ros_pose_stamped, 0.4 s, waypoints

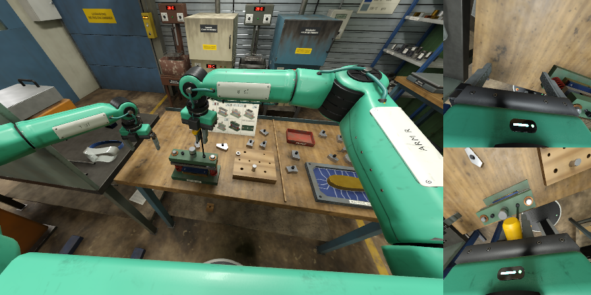R 542 102 239, 0 1 -100, -31 -95 -1, 19. L 602 391 115, 0 -1 -100, 7 -100 1, 110. Base. Head 3 46. Camera 137 7 617, 69 3 -72, 5 -100 0
right_pose: {position: {x: 0.5419, y: 0.1019, z: 0.2388}, orientation: {x: -0.988, y: 0.156, z: 0.002, w: 0.004}}
right_gripper: {position: 0.0186}
left_pose: {position: {x: 0.6024, y: 0.3908, z: 0.1154}, orientation: {x: 0.999, y: 0.036, z: -0.002, w: 0.004}}
left_gripper: {position: 0.1100}
base: {forward: 0.0000, left: 0.0000, turn_left: 0.000}
head: {pan: 0.051, tilt: 0.798}

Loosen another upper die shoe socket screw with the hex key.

right_pose: {position: {x: 0.5407, y: 0.1007, z: 0.2379}, orientation: {x: -0.843, y: 0.537, z: 0.005, w: 0.001}}
right_gripper: {position: 0.0113}
left_pose: {position: {x: 0.6028, y: 0.3909, z: 0.1151}, orientation: {x: 0.999, y: 0.036, z: -0.002, w: 0.004}}
base: {forward: 0.0000, left: 0.0001, turn_left: 0.000}
head: {pan: 0.053, tilt: 0.798}
